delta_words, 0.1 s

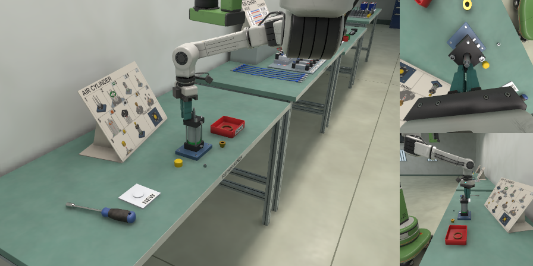R -48 526 1190, 0 100 0, 47 0 -88, 9. Base. Camera 684, 0 45 89, 100 -1 0

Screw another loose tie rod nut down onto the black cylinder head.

R right 0 tipaway 0 open 15 B500500500
